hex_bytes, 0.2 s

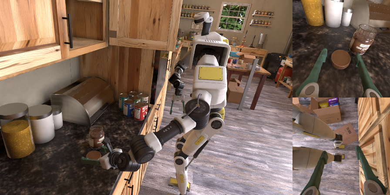R 338 750 1395, 1 85 -53, -100 4 5, 99. L -196 645 710, -71 42 57, 62 -1 78, 99. Camera 1590, 4 41 91, 100 -9 0

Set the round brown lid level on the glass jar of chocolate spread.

80080080080080080032A7FC80480D800800800339
